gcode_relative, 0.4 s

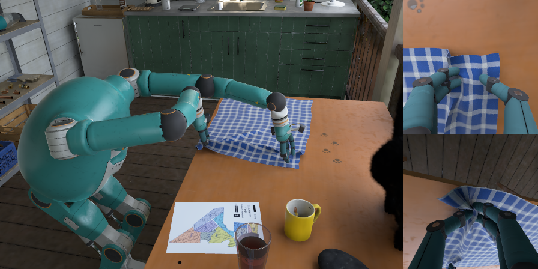R 431 179 30, 17 19 -97, -32 94 12, 0, tips 0 -4 142, 12 11 146, -12 10 146. L 765 155 17, 26 2 -96, -14 -99 -6, 33, tips 0 24 144, 12 -28 146, -12 -25 145. Camera 736 -1013 783, -22 83 -50, 97 24 -4

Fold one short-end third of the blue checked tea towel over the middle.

T2 G91 G1 X0.4 Y2.2 Z-0.5 A0.7 B-0.1 C0.0 S37.2
T2 M100 (thumb) 0.0 -6.1 -0.5
T2 M100 (index) 0.0 5.1 -0.9
T2 M100 (middle) 0.0 6.2 -0.3
